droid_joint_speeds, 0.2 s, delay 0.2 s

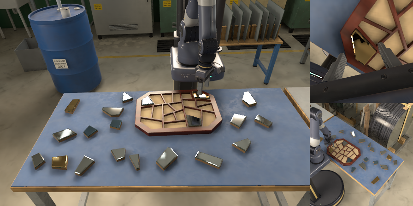R joints -11 27 133 0 21 133, 283 45 75, 0 0 -100, 85 -53 0, 69. Torso joints 530. Base. Camera 1195 -135 722, -78 -5 -63, -3 100 -5

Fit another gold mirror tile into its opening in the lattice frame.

[-0.43, 0.10, -0.23, -0.02, 0.12, -0.87, 0.38, 0.000, 0.000, 0.000, 0.00]
